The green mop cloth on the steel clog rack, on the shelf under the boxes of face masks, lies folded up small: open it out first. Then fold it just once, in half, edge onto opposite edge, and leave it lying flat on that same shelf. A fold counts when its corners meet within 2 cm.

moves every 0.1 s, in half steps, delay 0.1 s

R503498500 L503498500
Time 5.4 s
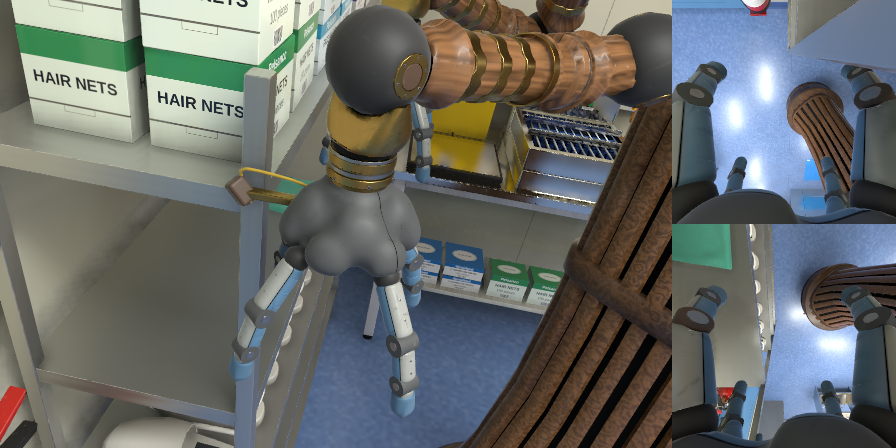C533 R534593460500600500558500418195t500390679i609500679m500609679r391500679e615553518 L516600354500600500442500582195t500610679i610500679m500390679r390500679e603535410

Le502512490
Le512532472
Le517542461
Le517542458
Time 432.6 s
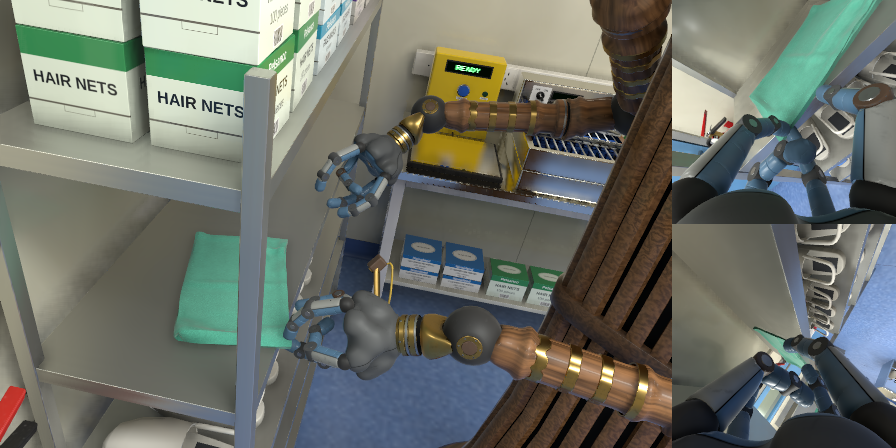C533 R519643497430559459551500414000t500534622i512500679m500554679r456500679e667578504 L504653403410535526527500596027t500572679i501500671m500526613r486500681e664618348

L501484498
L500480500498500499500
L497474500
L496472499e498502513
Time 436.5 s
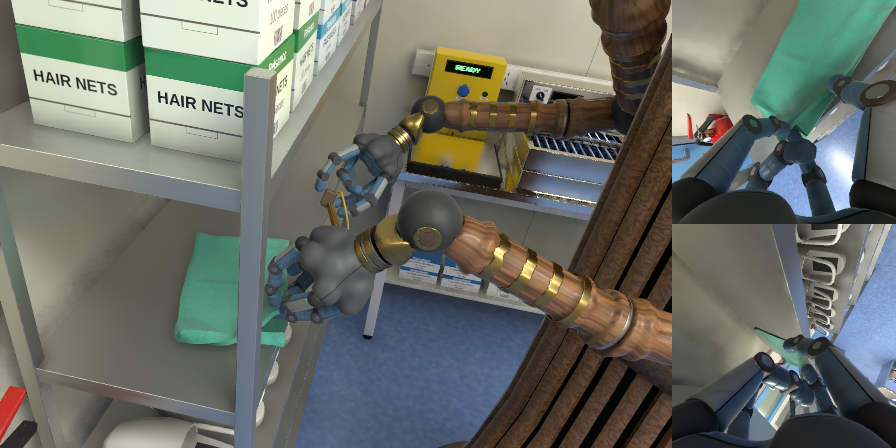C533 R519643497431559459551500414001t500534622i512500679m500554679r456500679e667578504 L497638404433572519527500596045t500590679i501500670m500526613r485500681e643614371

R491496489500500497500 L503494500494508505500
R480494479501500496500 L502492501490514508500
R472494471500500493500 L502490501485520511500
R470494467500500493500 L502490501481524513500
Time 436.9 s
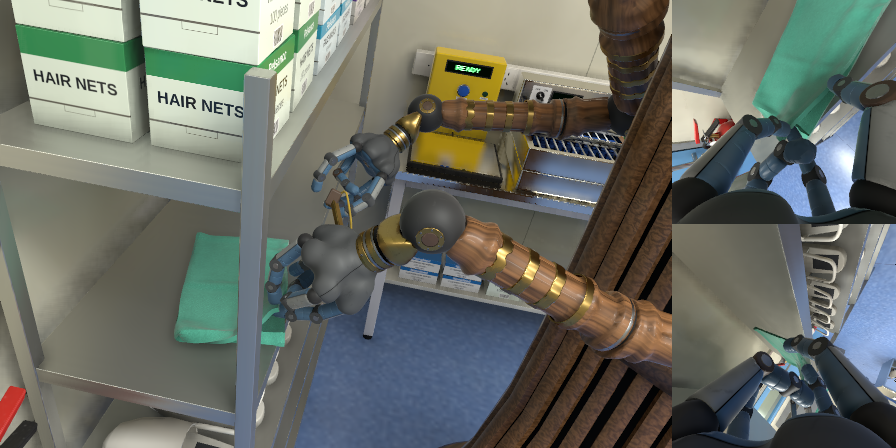C533 R515642494432561459551498414000t500534622i512500679m500554679r456500679e663580506 L497636405431570520535508593045t500590679i501500670m500526613r485500681e644614370

R469494468500500493500 L502490501481526513500
R470494467500500493500 L500488503482526515500
R470496467500500493500 L500488503481526516500
R471496468501500491500 L500490503481526516500
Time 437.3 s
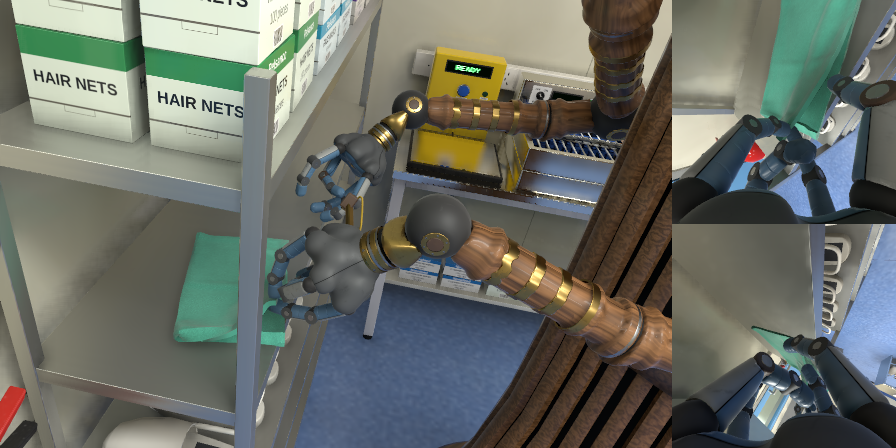C533 R508642487436565459551495414000t500534622i512500679m500554679r456500679e656584508 L497634406428566524551526582045t500590679i501500670m500526613r485500681e646615367

R471496468501500491500 L502492501482524515500
R473498469500500493500 L502492504480522515500
R475500470500500493500 L503494507477522516500
R474500467500498493500 L503494507477520516500
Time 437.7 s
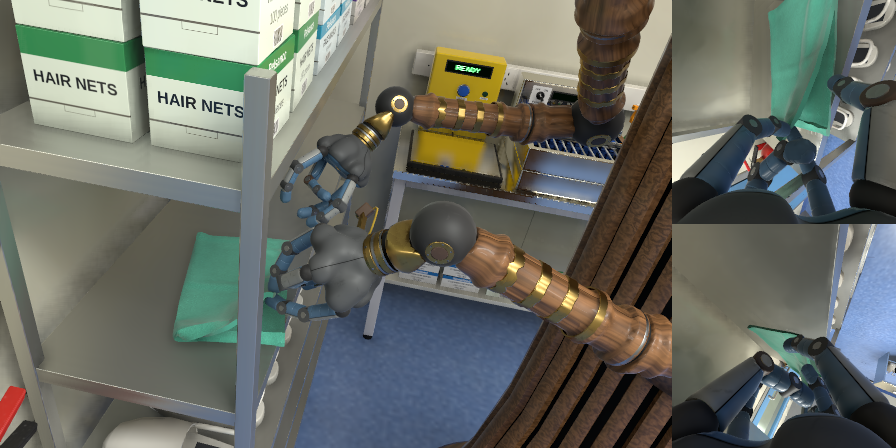C533 R502641481440568459551493414000t500534622i512500679m500554679r456500679e649588509 L497633407426562527560542568045t500590679i501500670m500526613r485500681e647615366

R474502464499498492500 L502494504477518516500
R472504466499500492500 L503494507476518517500
R474506467499500492500 L501496508476518517500
R475506466500498490500 L501496508476518517500
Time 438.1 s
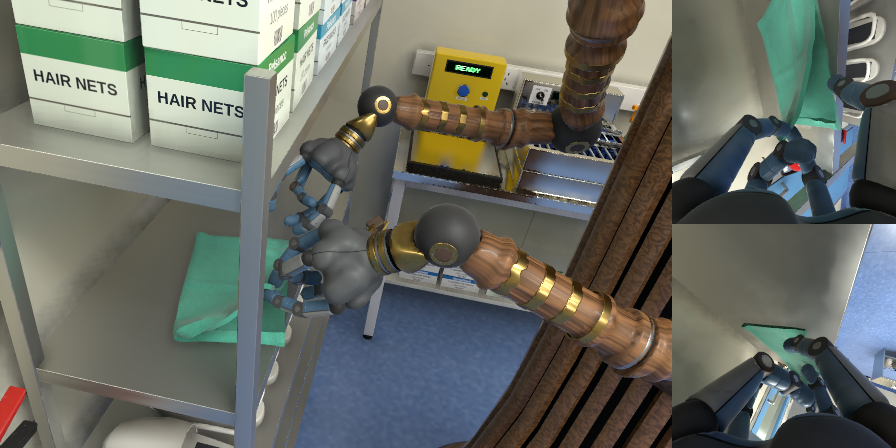C533 R495643473445572457551488415000t500534622i512500679m500554679r456500679e637595509 L496631409423557527562563547045t500590679i501500670m500526613r485500681e649616364

R477506467501498491500 L503496509477520516500
R479508471500500493500 L503496509477520516500
R483508476499500492500 L501496508476518517500
R487506481499500492500 L503498509476518517500
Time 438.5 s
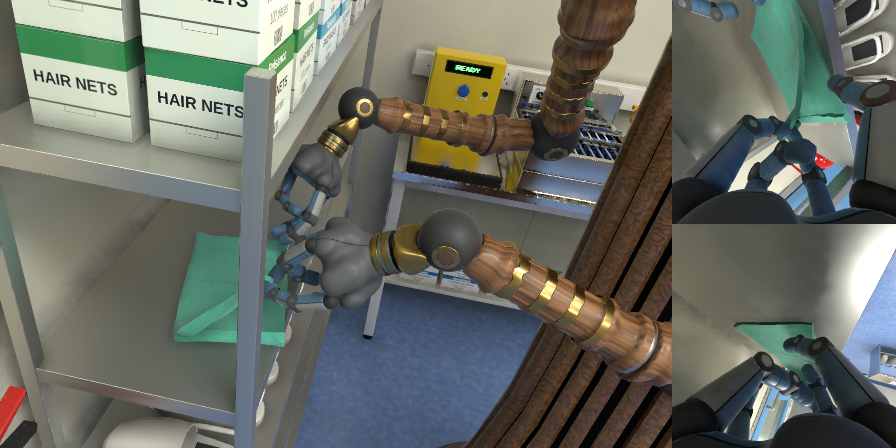C533 R490645466451575456550484415001t500534622i512500679m500554679r456500679e627599507 L496631411420553528559577524045t500590679i500500670m500526613r485500681e651616363

R490506483499500492500 L502498511476518517500
R494506488 L501496513474512516500
R496506492500500497500 L500498514471506514500
R498504496 L499500516469502513500
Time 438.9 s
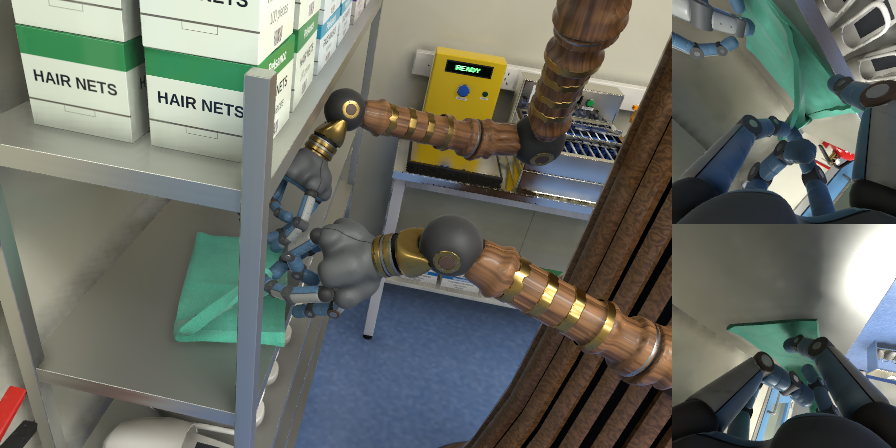C533 R487647463455577455550480415000t500534622i512500679m500554679r456500679e622601506 L495631413417549527551586501045t500590679i500500670m500526613r485500681e651617363

R498504496e490506490 L497500518469502513500
R501504496501500498500 L496500519468502514500
R501504496 L496502517466502513500
R501504496498498499500 L496504517468500512500
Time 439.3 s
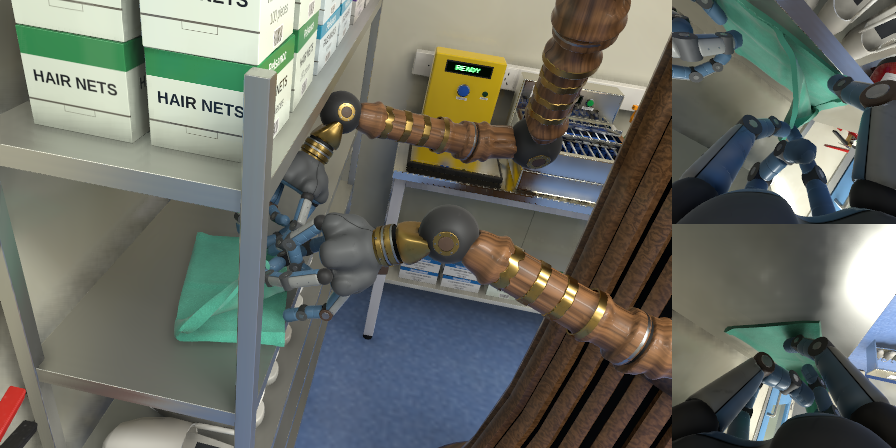C533 R486648462456578455549480415001t500534622i512500679m500554679r456500679e621602505 L494631417413545517542588478045t500590679i500500670m500526613r485501681e650616365

R501504498 L493502520469498510500
R502504501500500500500 L492504521467494506500
R502506501 L492504519469492503500
R503504500 L493504517473492501500e479490541
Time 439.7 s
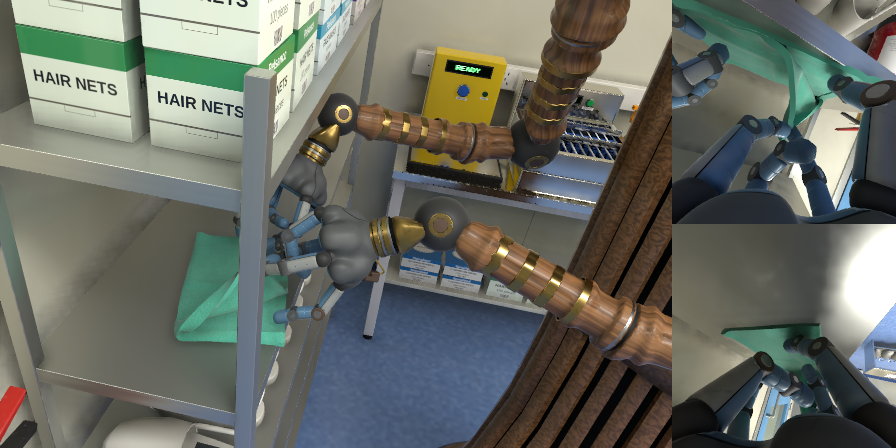C533 R486650462457578455550479416000t500534622i512500679m500554679r456500679e620602505 L491632421410543504537582457045t500590679i500500670m500526613r485501682e646614371

R504502498 L495504514477492501500
R504502498 L498502510484494501500
R503502500 L499500504491496499500
L502498501496498499500
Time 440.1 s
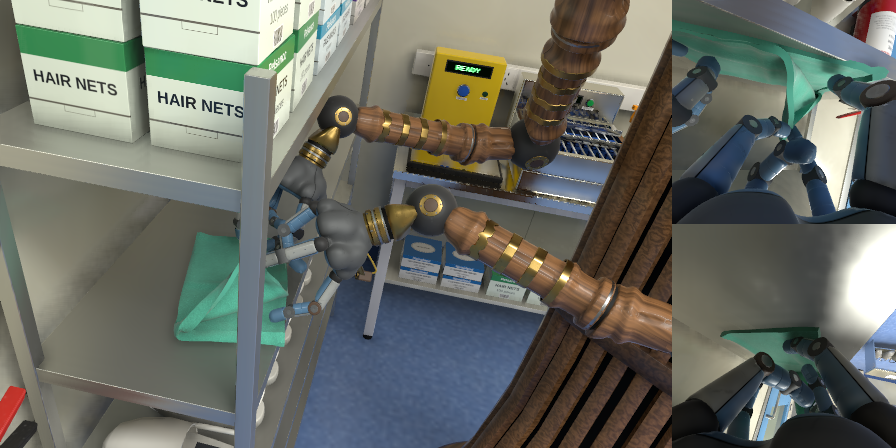C533 R486651462457578455550479416000t500534622i510501678m500554679r456500679e620602505 L490633423410542493539575446045t500590679i500500670m500526613r485501682e644613377

hold
L503500500
hold
hold
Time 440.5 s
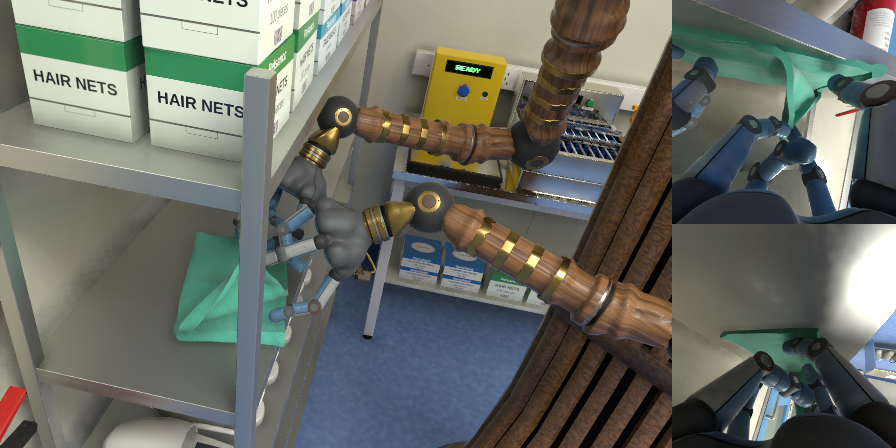C533 R486651462457578455550479416000t500534622i510501678m500554679r456500679e620603505 L490633423410542492539574446045t500590679i500500670m500526613r485501682e644613377

hold
hold
hold
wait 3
L508500499499498504500
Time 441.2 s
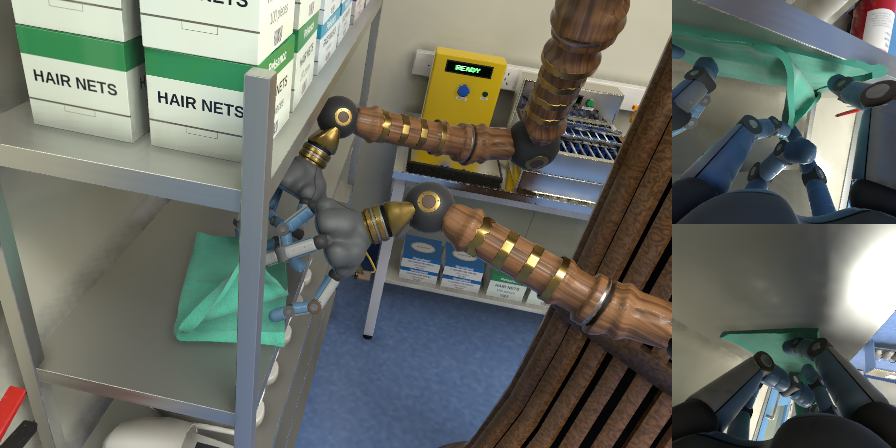C533 R486651462457578455550479416001t500534622i509501678m500554679r456500679e620603505 L490633423410542492539574446045t500590679i500500670m500526613r485501682e643613377

L512502496496498512500
L515504496493498520500
L518504495494496525500
L519508494494498525500
